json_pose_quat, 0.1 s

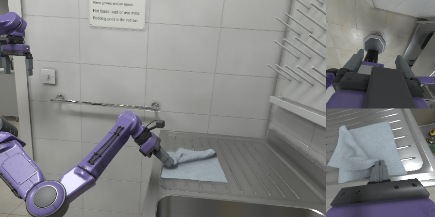R 214 -792 925, 0 -75 -67, -100 0 0, 3. L 416 -80 1195, 0 0 -100, 0 -100 0, 94. Camera -516 -788 1302, 97 4 -23, 6 -100 7
{"right": {"position": [0.214, -0.792, 0.925], "rotation": [0.288, 0.646, -0.645, 0.290], "gripper": 0.003}, "left": {"position": [0.416, -0.080, 1.195], "rotation": [0.000, 1.000, -0.001, 0.000], "gripper": 0.094}}

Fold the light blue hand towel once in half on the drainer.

{"right": {"position": [0.212, -0.792, 0.922], "rotation": [0.288, 0.647, -0.644, 0.290], "gripper": 0.005}}
